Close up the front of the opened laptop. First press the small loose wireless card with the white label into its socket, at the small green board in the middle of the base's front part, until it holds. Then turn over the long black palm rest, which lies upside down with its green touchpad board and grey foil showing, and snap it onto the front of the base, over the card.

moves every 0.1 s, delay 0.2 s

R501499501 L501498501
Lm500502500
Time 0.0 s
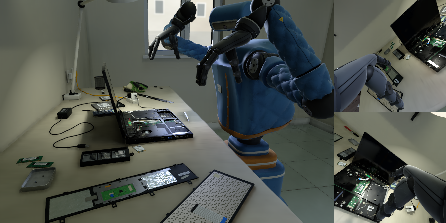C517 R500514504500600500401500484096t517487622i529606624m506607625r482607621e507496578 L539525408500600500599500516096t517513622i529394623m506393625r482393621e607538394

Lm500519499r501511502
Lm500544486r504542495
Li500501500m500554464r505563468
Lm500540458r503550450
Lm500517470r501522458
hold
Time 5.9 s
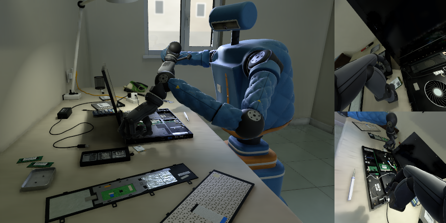C517 R503554530500600500449500414000t524544581i523547624m506544575r487540567e506522627 L475579427500600500588500548022t517481607i526428609m506456575r487460567e566559411

hold
L500503501
L501507501
L501512501501500500500
L501514501
L501513501
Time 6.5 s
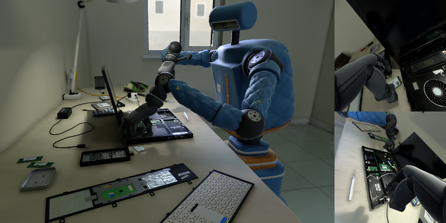C517 R503554530500600500449500414000t524544581i523547624m506544575r487540567e506522627 L476581427500600500588500548022t517481607i526428609m506456575r487460567e566560411

L501510501
L501507500
L501505500
hold
L500499501
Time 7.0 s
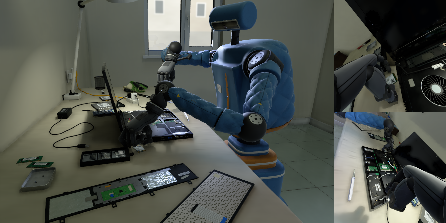C517 R503554530500600500449500414000t524544581i523547624m506544575r487540567e506522627 L476588427500600501588500548022t517481607i526428609m506456575r487460567e568563411

hold
L501498501
hold
L501499500
L501500500
L501501501
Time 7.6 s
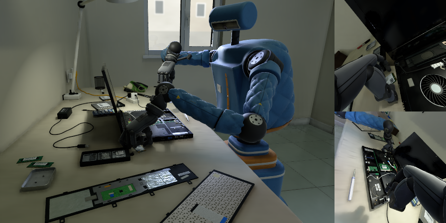C517 R503554530500600500449500414000t524544581i523547624m506544575r487540567e506522627 L475589427500600500588500548022t517481607i526428609m506456575r487460567e568563412

L501501501t500498500i500502500
L501501501t500496501i500504501
hold
Lt500496500i500504500
L501502501i500505500
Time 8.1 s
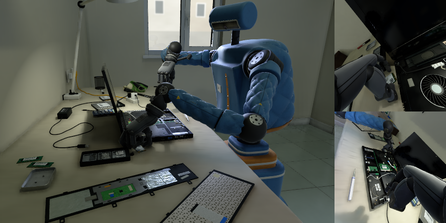C517 R503554530500600500449500414000t524544581i523547624m506544575r487540567e506522627 L475589427500600500588500548019t517478608i526430608m506456575r487460567e568563412

hold
Lt500502500i500500501
L502501501t500499500i500501500m500500499r500500499
Lt500497499i500502499m500500497r500500497
Lt500498499
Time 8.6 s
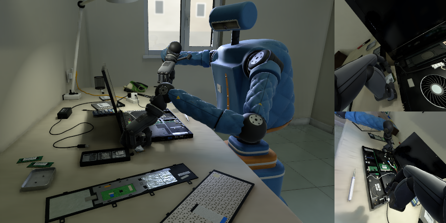C517 R503554530500600500449500414000t524544581i523547624m506544575r487540567e506522627 L475589427500600500588500548015t517477607i526434608m506456575r487460566e568563412

Lt501497499i500504499m500500497r500500497
Lt501497499i500505499m500500497r500500497
Lm500500497r500500497
L501499500500500500500m500500497r500500497
hold
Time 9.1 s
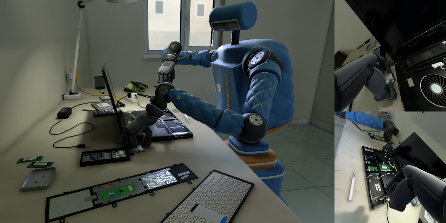C517 R503554530500600500449500414000t524544581i523547624m506544575r487540567e506522627 L475589427500600500588500548014t517475607i526433608m506456570r487460562e568563412

L501497501m500500497r500499497
L502491503
L503484505m500500497
L504477508500502500500t501496499i500506498r500499499
L506474511500504500500
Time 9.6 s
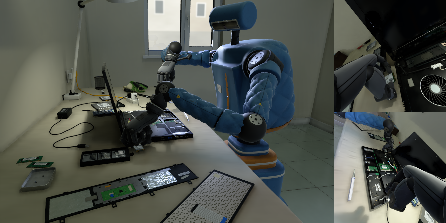C517 R503554530500600500449500414000t524544581i523547624m506544575r487540567e506522627 L476587428500600501588500548013t517475607i526434609m506456566r487459558e568563411

L508477515500507500500
L510483519499510500500
L511490522500514500500
L511495523500517500500
L511499523500518499500
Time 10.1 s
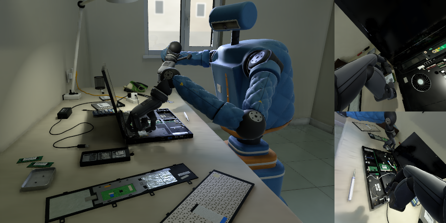C517 R503554530500600500449500414000t524544581i523547624m506544575r487540567e506522627 L480576435499600500593501537013t517475608i526435609m506456564r487458557e567560410

L511500523500519499500
L512499523500519500500
L512498523501519501500
L512499523501518500500
L511500523500518500500
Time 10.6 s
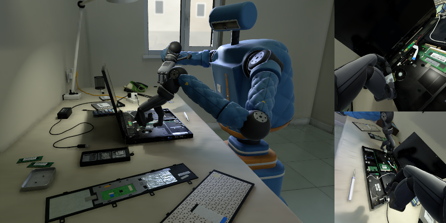C517 R503554530500600500449500414000t524544581i523547624m506544575r487540567e506522627 L486576448500600499600500502013t517475608i526435609m506456564r487458557e570560409

L511499524500518500500
L512499523501518500500
L512499523501519500500
L512499523500519500500
L511499523500518500500
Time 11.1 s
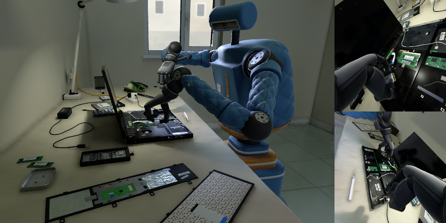C517 R503554530500600500449500414000t524544581i523547624m506544575r487540567e506522627 L492577460500600500595500468013t517475608i526435609m506456564r487458557e571561409

L511499523500518500500
L512499523500518500500
L512499523500519500500
L511499523500519500500
L511499523501518500500
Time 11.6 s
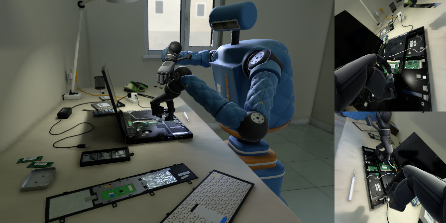C517 R503554530500600500449500414000t524544581i523547624m506544575r487540567e506522627 L498577473500600499578500437013t517475608i526435609m506456564r487458557e569561410

L512500523501518500500
L512500523500518500500
L511501522500517500500
L509502519500515500500
L507504515500512500500
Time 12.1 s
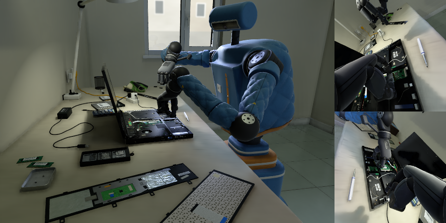C517 R503554530500600500449500414000t524544581i523547624m506544575r487540567e506522627 L504578485499600499551500414013t517475608i526435609m506456564r487458557e564563414

L506506510500508499500
L504506505500504499500
L502505502
hold
hold
